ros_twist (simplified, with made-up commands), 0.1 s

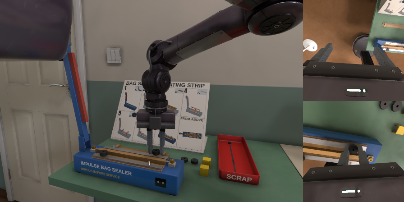R 389 -176 89, -1 0 -100, 24 -97 0, 22. L 494 288 402, 0 0 -100, 0 -100 0, 110. Base. Camera -130 -349 341, 92 33 -18, 34 -94 0

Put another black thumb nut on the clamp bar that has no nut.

right_twist: {linear: {x: 0.000, y: 0.000, z: 0.000}, angular: {x: 0.00, y: 0.00, z: -0.03}}
right_gripper: {position: 0.036}
left_twist: {linear: {x: 0.000, y: 0.000, z: 0.000}, angular: {x: 0.00, y: 0.00, z: 0.00}}
left_gripper: {position: 0.110}
cmd_vel: {linear: {x: 0.000, y: 0.000}, angular: {z: 0.00}}
